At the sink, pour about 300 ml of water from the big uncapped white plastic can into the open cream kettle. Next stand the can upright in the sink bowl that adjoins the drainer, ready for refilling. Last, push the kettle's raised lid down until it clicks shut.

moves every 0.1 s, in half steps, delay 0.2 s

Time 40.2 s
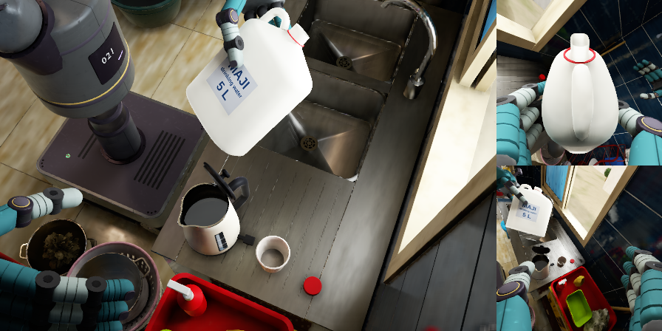C565 R435665295581554525548465420202t500381732i537616735m500616735r463616735e333602380 L499713412505532405442424471111t500571732i537430734m500431734r463433734e447600550

L567566550517494474500
L565568548519494473500
L565570548520492471500
L562570544518492469500
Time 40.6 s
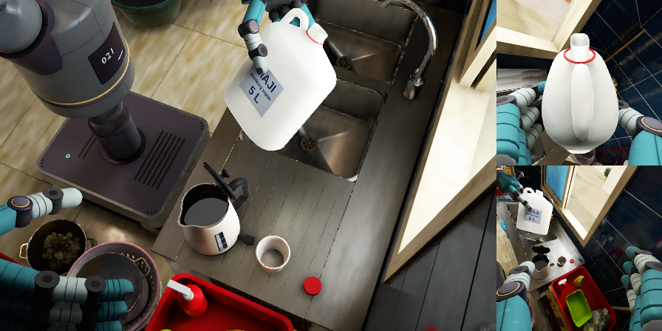C565 R435665295581554525548465419202t500381732i537616735m500616735r463616735e333602380 L515728423516541410429442461111t500571732i537430734m500431734r463433734e452604549

L560572543518492469500
L558574541520492469500
L558572539520492469500
L553566535518492471500
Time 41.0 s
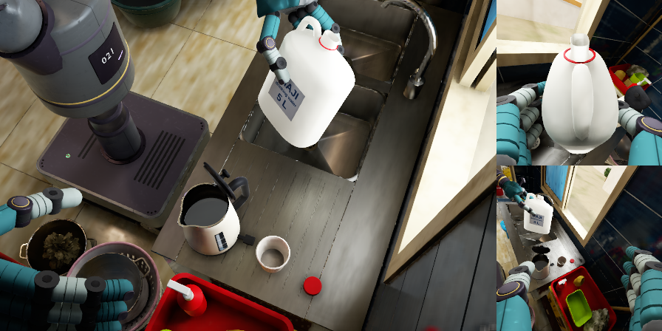C565 R435665295581554525548465419202t500381732i537616735m500616735r463616735e333602380 L529745432529548417419466452111t500571732i537430734m500431734r463433734e458610544

L547556532517492476500
L534542528514494482500
L523526519508494487500
L509510511
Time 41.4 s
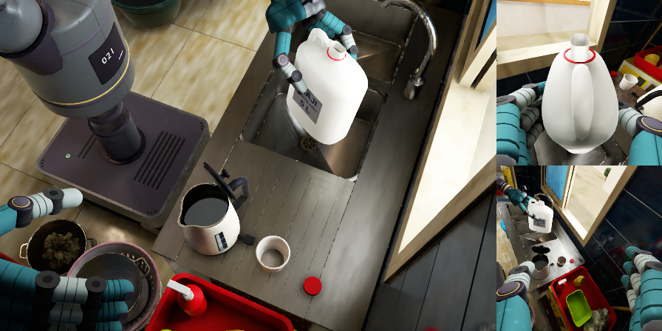C565 R435665295581554525548465419202t500381732i537616735m500616735r463616735e333601380 L542760439543551425416492446111t500571732i537430734m500431734r463433734e464617535

L501498504
hold
hold
hold
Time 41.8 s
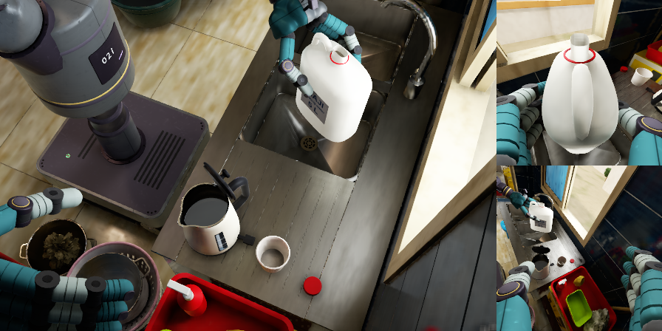C565 R435665295581554525548465419202t500381732i537616735m500616735r463616735e333602380 L545765442547551428417499444111t500571732i537430734m500431734r463433734e466619531

L498494502502500498500
L499504504
L499520504
L499546504
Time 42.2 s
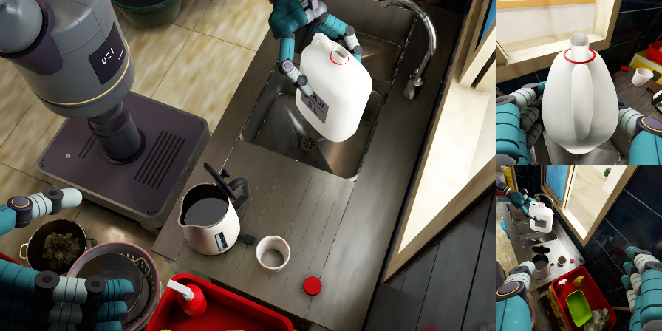C565 R435665295581554525548465419202t500381732i537616735m500616735r463616735e333602380 L545765441548551429417499444111t500571732i537430734m500431734r463433734e465619530

L498570502
L497590504
L499598504498498498500
L497602504
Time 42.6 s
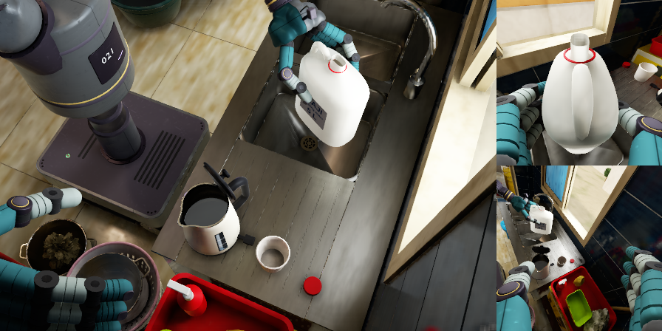C565 R435665295581554525548465419202t500381732i537616735m500616735r463616735e333602380 L545775441547552429417500444111t500571732i537430734m500431734r463433734e470626526

L497604504
L497604506
L497602504
L497590504
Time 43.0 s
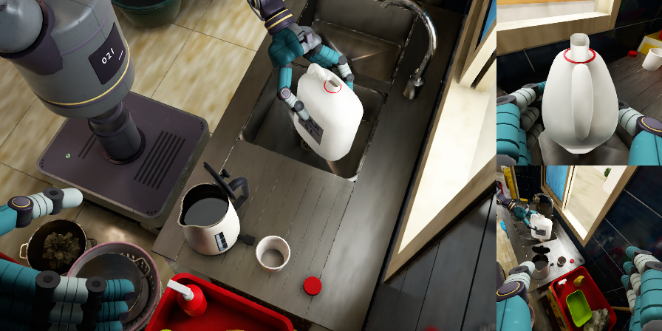C565 R435665295581554525548465419202t500381732i537616735m500616735r463616735e333601380 L545798441548551428417500444111t500571732i537430734m500431734r463433734e480646519

L496574503
L497554504
L497538504
L497524504
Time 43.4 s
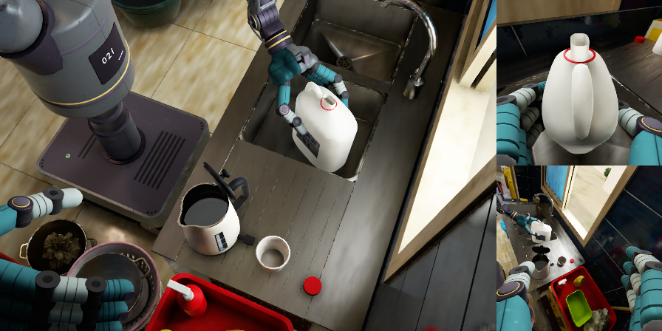C565 R435665295581554525548465419202t500381732i537616735m500616735r463616735e333601380 L545817441548550428417500444111t500571732i537430734m500431734r463433734e486665515

L498518502
L498512502
L496504503
hold
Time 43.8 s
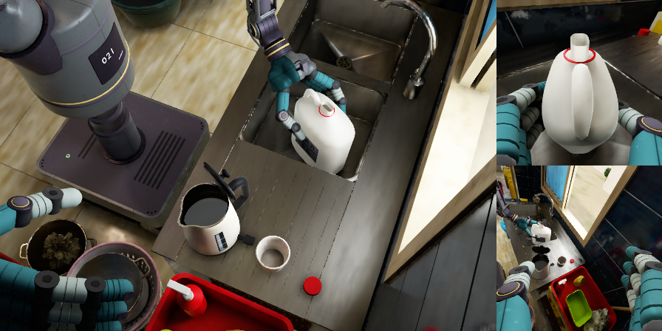C565 R435665295581554525548465419202t500381732i537616735m500616735r463616735e333601380 L545826442548551429417500444111t500571732i537430734m500431734r463433734e488673513

hold
hold
R507502519500500502500 L500496502t500487499i500507500m500508500r500509500
R519508538501502504500 L501492504t500501500i500500501m500501500r500501500
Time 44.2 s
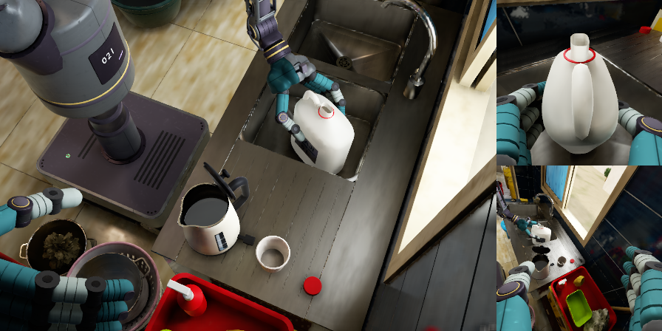C565 R435665295581554525548465419202t500381732i537616735m500616735r463616735e333602380 L545828441548551429417500444111t500571732i537430734m500431734r463433734e488673513

R534516558501504506500 L495478509i500499500m500499500r500499500
R540522573501504510500 L490458515t500501500i500498500m500498500r500498500
R543526585502504512500 L485434522t500501500i500498500m500497500r500497500
R548528591504506514500 L481418527t500502500i500497500m500497500r500497500e485422524
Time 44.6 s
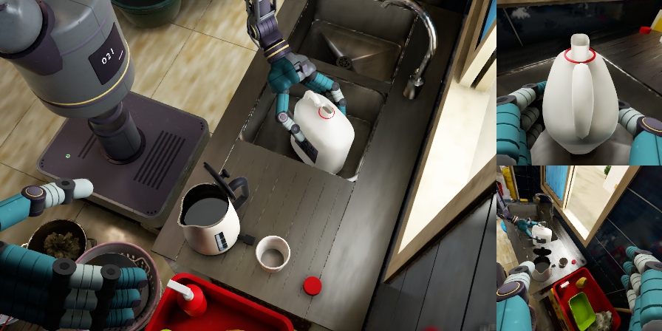C565 R439668302580555525548467418202t500381732i537616735m500616735r463616735e332598384 L545827442549551429417500444115t500573732i537429735m500430735r463432734e488672513

R550530592504504514500 L478406531502502500500t500508500i500492500m500492500r500491500e480412533
R552530592502504514500 L474402536t500515500i500487500m500487500r500486500
R552530592502504514500 L473400538t500517500i500484500m500484500r500483500
R552532592504504514500 L471400538t500513500m500488500r500487500
